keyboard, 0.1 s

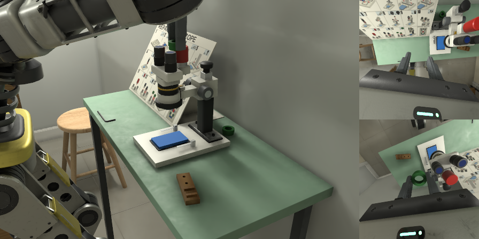R -8 167 714, 0 100 0, -37 0 93, 35. L -162 161 941, 34 94 7, 20 0 -98, 42. Base. Camera 484, 0 44 90, 100 1 0

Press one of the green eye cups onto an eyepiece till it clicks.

R> a6 r1 w16 q1 x10
